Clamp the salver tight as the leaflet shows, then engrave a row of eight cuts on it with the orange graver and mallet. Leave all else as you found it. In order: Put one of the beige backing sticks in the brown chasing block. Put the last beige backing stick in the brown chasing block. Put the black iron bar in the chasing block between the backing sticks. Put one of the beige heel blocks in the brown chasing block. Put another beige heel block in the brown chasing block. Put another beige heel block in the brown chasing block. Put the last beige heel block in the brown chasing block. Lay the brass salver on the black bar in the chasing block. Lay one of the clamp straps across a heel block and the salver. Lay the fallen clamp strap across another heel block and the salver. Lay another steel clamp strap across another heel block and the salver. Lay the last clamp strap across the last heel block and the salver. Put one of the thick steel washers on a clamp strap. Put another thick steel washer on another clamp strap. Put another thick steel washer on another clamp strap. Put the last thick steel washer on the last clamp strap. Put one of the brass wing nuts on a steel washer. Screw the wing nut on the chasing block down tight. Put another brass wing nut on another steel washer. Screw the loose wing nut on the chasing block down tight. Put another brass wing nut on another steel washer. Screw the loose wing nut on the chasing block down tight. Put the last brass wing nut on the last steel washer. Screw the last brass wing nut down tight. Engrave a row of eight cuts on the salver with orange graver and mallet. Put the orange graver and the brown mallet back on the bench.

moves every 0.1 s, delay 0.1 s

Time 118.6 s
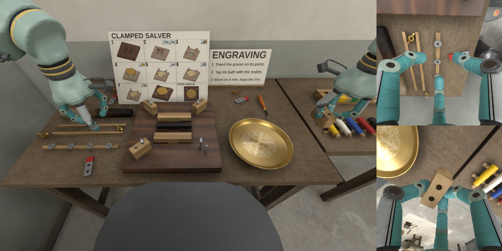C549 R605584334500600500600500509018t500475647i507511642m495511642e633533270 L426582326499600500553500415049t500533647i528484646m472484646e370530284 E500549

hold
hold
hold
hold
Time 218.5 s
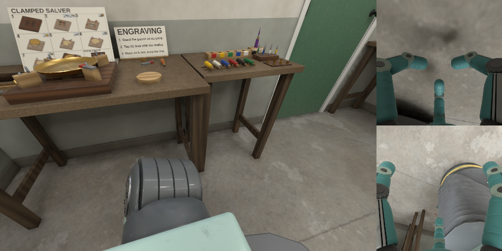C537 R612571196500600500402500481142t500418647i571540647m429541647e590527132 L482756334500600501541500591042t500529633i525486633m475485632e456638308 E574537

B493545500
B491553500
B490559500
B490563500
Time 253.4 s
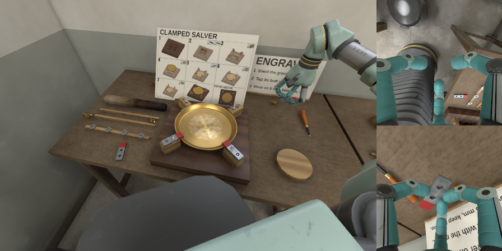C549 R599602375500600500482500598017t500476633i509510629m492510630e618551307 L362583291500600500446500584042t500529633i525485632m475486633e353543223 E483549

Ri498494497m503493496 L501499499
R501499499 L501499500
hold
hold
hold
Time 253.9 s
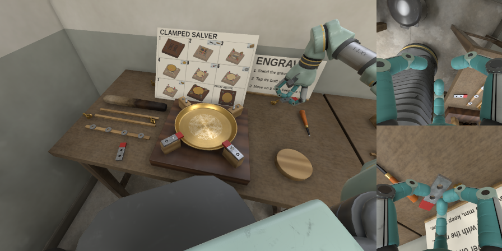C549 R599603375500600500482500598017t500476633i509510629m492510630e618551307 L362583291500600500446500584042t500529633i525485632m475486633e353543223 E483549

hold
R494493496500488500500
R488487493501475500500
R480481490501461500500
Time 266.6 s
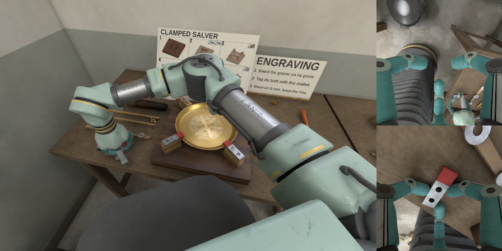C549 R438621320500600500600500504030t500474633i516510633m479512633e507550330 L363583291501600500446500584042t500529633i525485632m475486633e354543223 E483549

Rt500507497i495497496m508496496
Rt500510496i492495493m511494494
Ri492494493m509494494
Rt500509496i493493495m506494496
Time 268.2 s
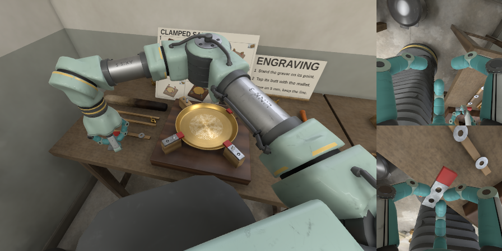C549 R438603320500600500600500504020t500477633i511510631m488510630e508539330 L363583291501600500446500584042t500529633i525485632m475486633e354543223 E483549

hold
hold
hold
R509496507500512500500
R517494516500525500500t500511493i500490497m499493499
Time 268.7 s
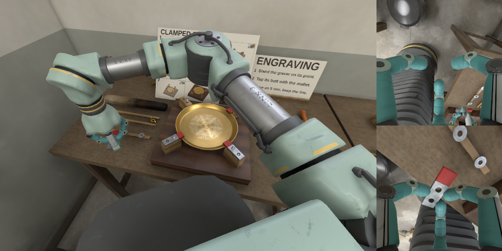C549 R438603320500600500600500504020t500476633i511510631m488510630e508538330 L363583291501600500446500584042t500529633i525485632m475486633e354543223 E483549

R527491527500540499500
R532490533499548499500
R535489536499553499500
R536489537499555499500
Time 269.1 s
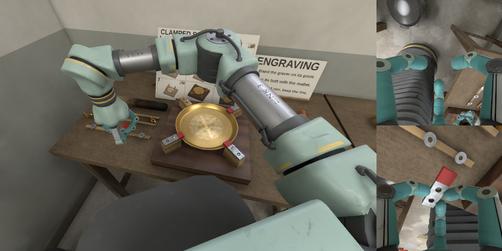C549 R446600329501600499592499461020t500476632i511510631m488510631e518538334 L363583291501600500446500584042t500529633i525485632m475486633e354543223 E483549

R536489537499556499500
R536489537499556500500
R536489537499556500500m498492499
R536490537499556500500e531508507
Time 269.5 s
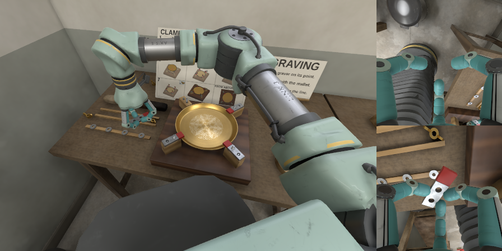C549 R457597341500600497550498414020t500476632i511510631m488510631e529539337 L363583291501600500446500584042t500529633i525485632m475486633e354543223 E483549

R536489537499556500500
R537490536499556500500
R537489536499556501500
R537489537499556501500
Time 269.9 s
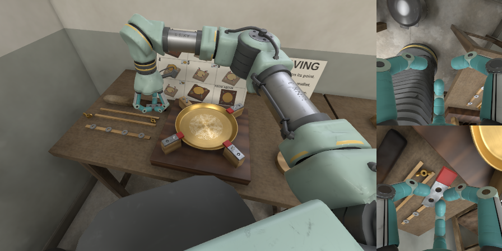C549 R469594354498600496488496401020t500476633i511510631m487510631e540541339 L363583291501600500446500584042t500529633i525485632m475486633e354543223 E483549

R536489537499556501500
R535490536499554501500
R530495529500546501500
R524500522500535501500
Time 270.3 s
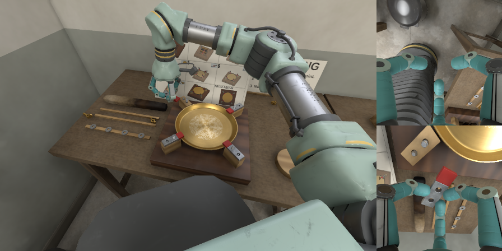C549 R480591366495600497432494427020t500476633i511510631m487510631e548542340 L363583291501600500446500584042t500529633i525485632m475486633e353543223 E483549

R514502513500521500500t500510496i495494495m506495495
hold
hold
hold
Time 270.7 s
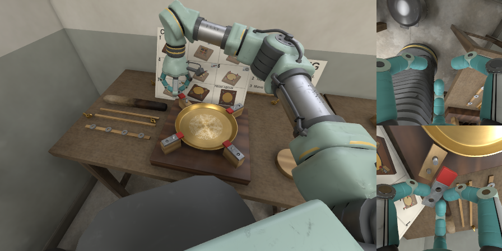C549 R484592371494600499416494446019t500477633i510510630m489510630e550543340 L363583291501600500446500584042t500529633i525485632m475486633e353543223 E483549

R502498499
hold
R506499498
R513500495498501500500
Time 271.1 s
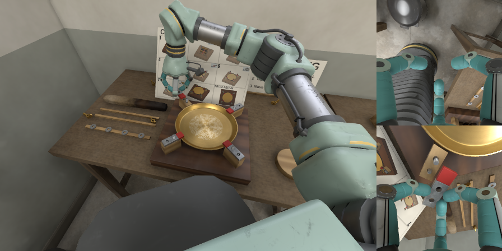C549 R485592371494600499416494446019t500477633i509510630m489511630e551543340 L363583291501600500446500584042t500529633i525485632m475486633e353543223 E483549

R519502492496501500500
R523502491495501501500
R520503492496501501500
R514503495497500500500
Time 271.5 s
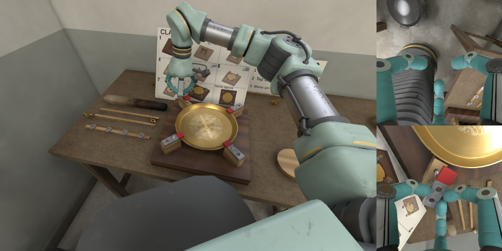C549 R491593369493600495415492447019t500477633i509510630m489511630e557544339 L363583291501600500446500584042t500529633i525485632m475486633e353543223 E483549

R507504497
R503504498t500509495i498493497m503493496
R501503499
R501503500
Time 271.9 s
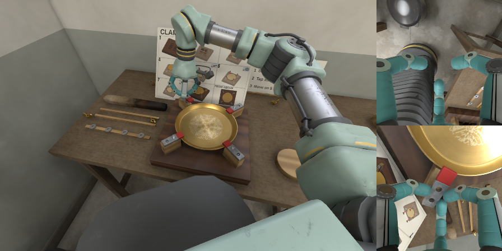C549 R492594368494600493416491447019t500477633i509510630m489510630e558545339 L363583291501600500446500584042t500529633i525485632m475486633e353543223 E483549

hold
R501501498
R501500498
R502500498
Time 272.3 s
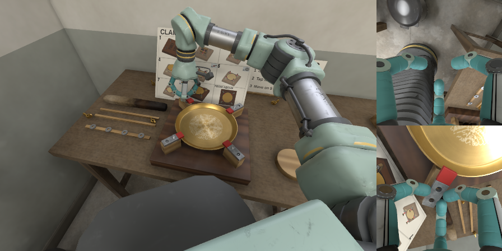C549 R492595368494600493416491447019t500477633i509510630m489510630e558546339 L363583291501600500446500584042t500529633i525485632m475486633e353543223 E483549

R502501499
R502502499
R501502499
hold
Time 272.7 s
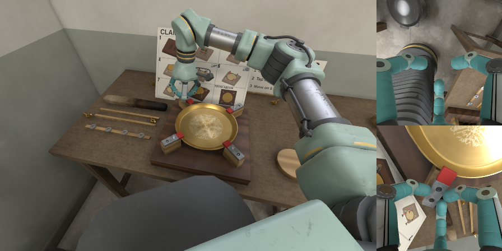C549 R492596368494600493416491447019t500477633i509510630m489510630e558546339 L363583291501600500446500584042t500529633i525485632m475486633e353543223 E483549

hold
hold
R501502499
R501506499
R501509499
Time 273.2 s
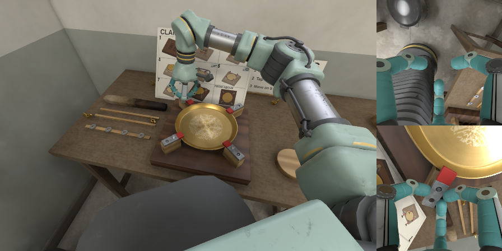C549 R492597368494600493416491447019t500477633i509510630m489510630e558547339 L363583291501600500446500584042t500529633i525485632m475486633e353543223 E483549

R501509500
hold
hold
R501500499
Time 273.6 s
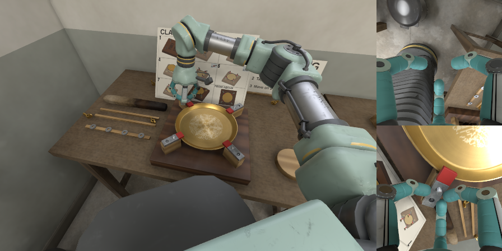C549 R492600368494600493416491447019t500477633i509510630m489510630e558549339 L363583291501600500446500584042t500529633i525485632m475486633e353543223 E483549

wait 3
Rt500505497i499496498m501496498
R501499499t500501500i499500500m501500500
Rt500498500i501501500m499501500
Rt500497500i503501500m497501500
Rt500496500i504502500m496502500
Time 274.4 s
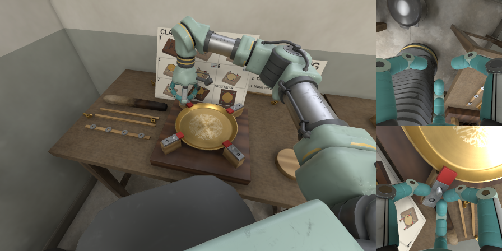C549 R492600368494600493416491447021t500476633i509511630m489511630e558549339 L363583291501600500446500584042t500529633i525485632m475486633e353543223 E483549

Rt500493500i511505501m491504501
Rt500496500i512504502m490503502
Rt500499500i510502502m491502502
Ri506500501
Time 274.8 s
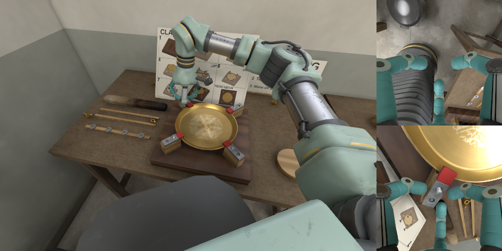C549 R492600368494600493416491447038t500470633i520515632m480514632e558549339 L363583291501600500446500584042t500529633i525485632m475486633e353543223 E483549

Ri503500501m497500501
R501492499i502500500
R501480499t500500499
R495465496500497500500i501500500m499500500
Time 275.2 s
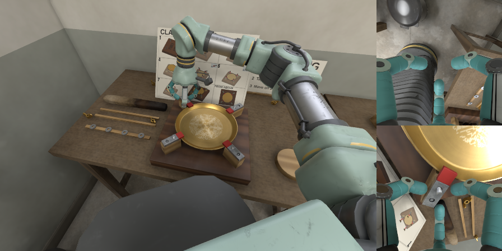C549 R492599368494600493416491447041t500471633i524515632m476514633e558548339 L363583291501600500446500584042t500529633i525485632m475486633e353543223 E483549

R483452491500492500500
R468447484501486499500
R452448478502481499500
R440459473503478499500
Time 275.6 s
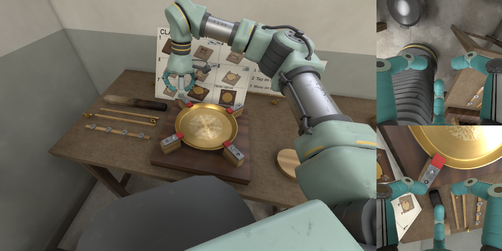C549 R485584365495600493421492439042t500471632i525515632m475514633e549536339 L363583291500600500446500584042t500529633i525485632m475486633e353543223 E483549

R431474469503477499500e431480491
R426489466503477499500e427491488
R424499465503476499500
R428513467503476500500
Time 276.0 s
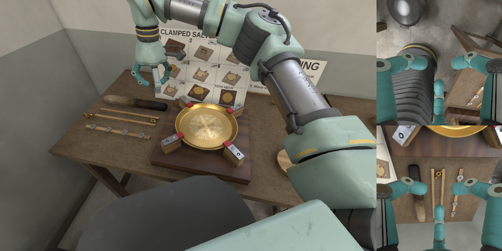C549 R463576355498600495440495420042t500471632i525515632m475514633e526530335 L363583291501600500446500584042t500529633i525485632m475486633e354543223 E483549

R435531470503476500500
R445548474503476500500
R456560479503477500500
R468559485503481501500
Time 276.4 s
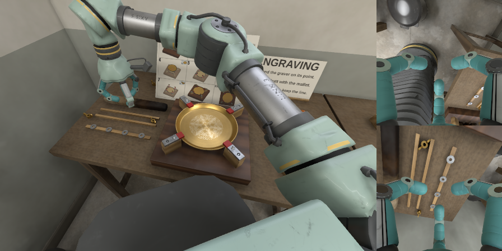C549 R441587346501600498464498407042t500471632i525515632m475514633e508538330 L363583291501600500446500584042t500529633i525485632m475486633e354543223 E483549

R480551490502487501500
R490535494
R497519497
hold
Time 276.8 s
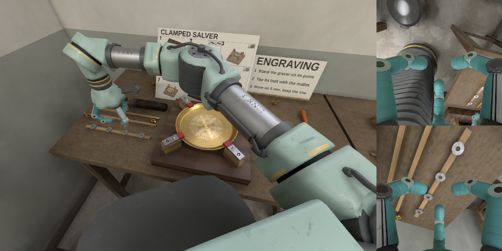C549 R434604343500600500478500403042t500471632i525515632m475514633e503546328 L363583291501600500446500584042t500529633i525485632m475486633e354543223 E483549

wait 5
R502498499
hold
hold
R503510499t500502500i499499500m501499499
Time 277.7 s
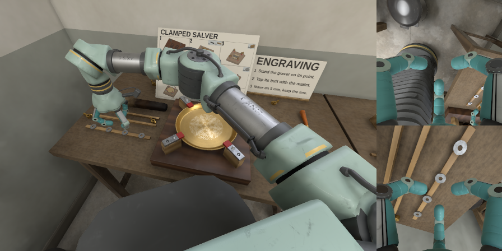C549 R434605343500600500478500402042t500471632i525515632m475514633e504547328 L363583291501600500446500584042t500529633i525485632m475486633e354543223 E483549

R503522498t500504499i496497498m505497498
R503532498500499500500t500501500i499499500m501499500
R502534498t500504499i495497498m505497498
R501529499t500502501i499500501m501500501
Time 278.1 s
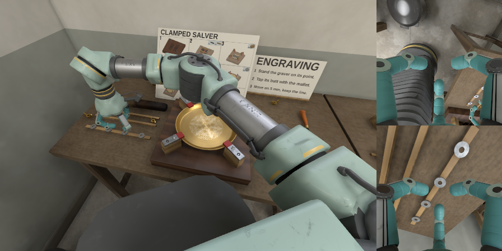C549 R434612343500600500478500402037t500473632i523513632m478513632e504552329 L363583291501600500446500584042t500529633i525485632m475486633e354543223 E483549

R501522499t500502499i497499499m503499499
R501513499t500500501i501501502m499501502
Ri501500501
hold
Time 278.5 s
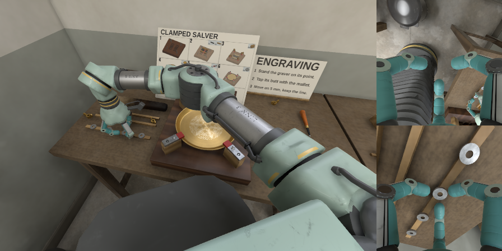C549 R434619343500600500479500402033t500475632i521512632m479512632e504556329 L363583291501600500446500584042t500529633i525485632m475486633e354543223 E483549

hold
Rt500504500i497498500m503498500
R502499499t500505500i496498500m504498500
Rt500505500m504498500
Rt500504500i496498501m504498501
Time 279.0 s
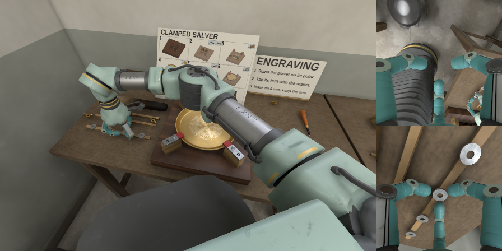C549 R434620343500600500479500402027t500479633i519511632m482511632e504556329 L363583291501600500446500584042t500529633i525485632m475486633e354543223 E483549

Rt500503500i496498501m504498501
Rt500503500i496498501m504498501
R501499499t500504500i496497500m504497500
Rt500501500i500500499m500500499
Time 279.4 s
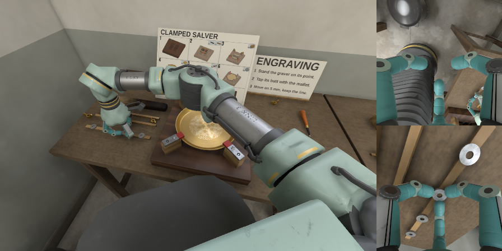C549 R434619343500600500479500402018t500483633i515509633m485508633e504556329 L363583291501600500446500584042t500529633i525485632m475486633e354543223 E483549

Rt500501499i497498498m503498498
Rt500502497i495497496m505497496
hold
hold
Rt500502499
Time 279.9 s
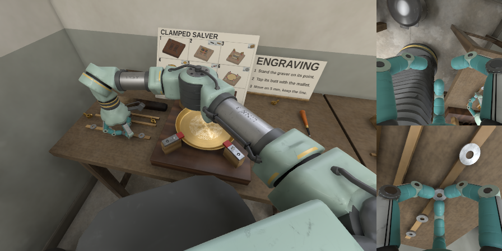C549 R434619343500600500479500402018t500483632i515508632m486508632e504556329 L363583291501600500446500584042t500529633i525485632m475486633e354543223 E483549

Rt500503499i494497497m506498497
Ri493497496m507497496
hold
Rt500504498i492496496
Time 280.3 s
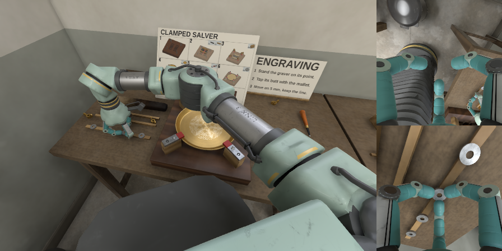C549 R434619343500600500479500402018t500483632i515508632m486508632e504556329 L363583291501600500446500584042t500529633i525485632m475486633e354543223 E483549

hold
R502498499
R502494499
R502488499
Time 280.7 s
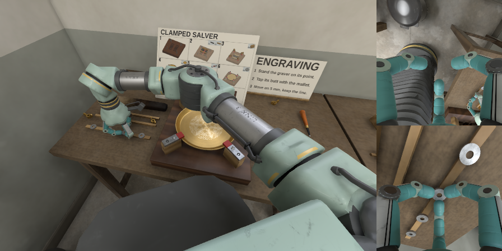C549 R434619343500600500479500402018t500483632i515508633m485508632e504556329 L363583291501600500446500584042t500529633i525485632m475486633e354543223 E483549

R501475499
R501463499e498482500
R501457499e498476498
R502459499e497477498
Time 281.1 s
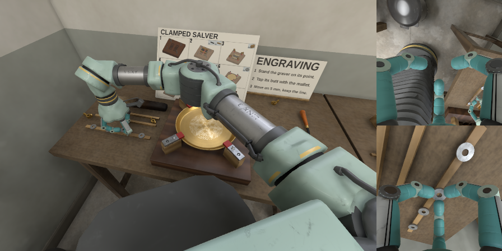C549 R434611343500600500479500402018t500483632i515508633m486508632e504550329 L363583291501600500446500584042t500529633i525485632m475486633e354543223 E483549

R502471499
hold
R501494499
hold
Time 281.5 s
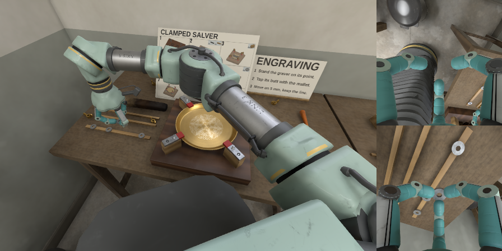C549 R435603343500600500479500402018t500483632i515508633m486508632e504546329 L363583291501600500446500584042t500529633i525485632m475486633e354543223 E483549

hold
R502498499
R509497502
R520495507
